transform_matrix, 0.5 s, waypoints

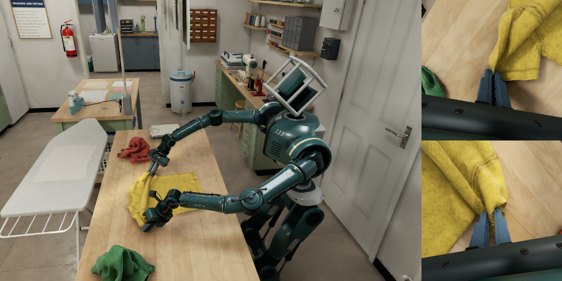R 718 -210 903, 52 14 -84, 76 -52 38, 10. L 732 213 900, 57 -15 -81, -76 -46 -45, 3. Base. Camera 639 1154 1790, -16 -88 -46, -99 17 2
right matrix: 0.387 0.761 0.522 0.718 0.839 -0.525 0.143 -0.210 0.382 0.382 -0.841 0.903; gripper: 0.010
left matrix: 0.304 -0.764 0.569 0.732 -0.874 -0.462 -0.153 0.213 0.380 -0.451 -0.808 0.900; gripper: 0.003
base: 0.000 0.000 0.000

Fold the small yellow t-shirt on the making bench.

right matrix: 0.386 0.761 0.521 0.719 0.840 -0.524 0.142 -0.210 0.381 0.383 -0.842 0.902; gripper: 0.030
left matrix: 0.303 -0.765 0.569 0.732 -0.875 -0.460 -0.152 0.213 0.378 -0.451 -0.808 0.899; gripper: 0.030
